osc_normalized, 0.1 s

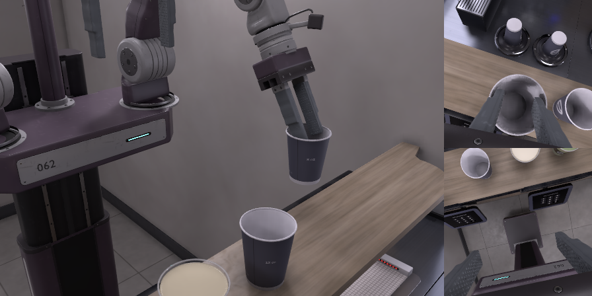R 344 -13 373, 0 0 -100, 0 -100 0, 110. L 502 230 210, 47 5 -88, 10 -100 0, 43. Camera 891 -345 487, -66 62 -42, 68 73 0

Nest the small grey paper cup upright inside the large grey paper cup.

[0.000, 0.000, 0.000, 0.000, 0.000, 0.000, -1.00, 0.006, -0.003, 0.002, 0.000, 0.000, 0.000, 0.18]
